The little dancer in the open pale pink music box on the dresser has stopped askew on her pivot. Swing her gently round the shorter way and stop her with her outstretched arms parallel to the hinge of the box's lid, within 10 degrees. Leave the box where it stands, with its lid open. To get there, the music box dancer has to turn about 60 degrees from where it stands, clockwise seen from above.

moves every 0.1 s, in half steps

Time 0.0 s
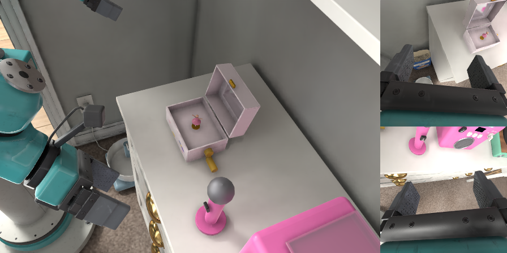C554 R486617302578561487530445423094 L472615430587549494493500400094

R500500500500500500493
R507502519503500501500
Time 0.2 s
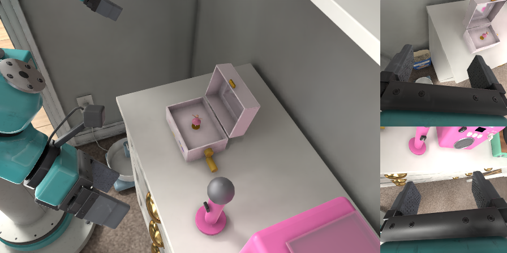C554 R486617302578561487530445423090 L472615430587549494493500400094

R519504547508500505490
R527508572510500508500
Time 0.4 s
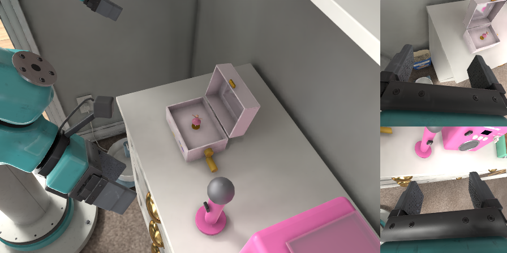C554 R488617308577563489531448421080 L472615430587549494493500400094

R533514585512500509492
R534518592513498511500
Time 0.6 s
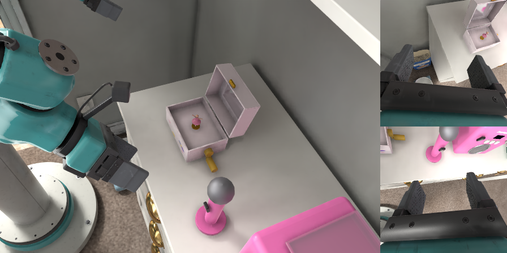C554 R492619318574567492533453418072 L472615430587549494493500400094

R534522592513498511493
R533526590513498511500
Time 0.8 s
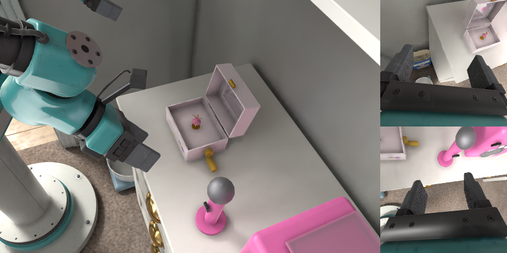C554 R496622328571570496535458416065 L472615430587549494493500400094

R533530590513500513493
R534532587513500513500
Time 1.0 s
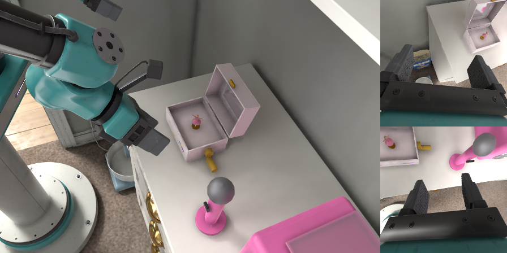C554 R500625338568574499537464414058 L472615430587549494494500400094

R534538587514500512492
R534540584515502514500
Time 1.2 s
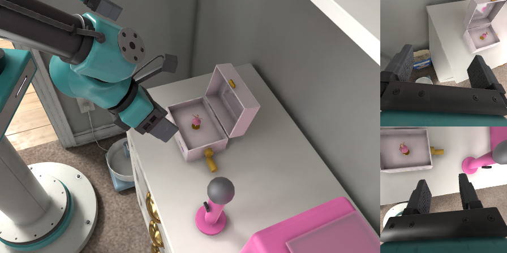C554 R503629347564577502538471412050 L472615430587549494494500400094

R535542582514504515500
R536548579516504516500
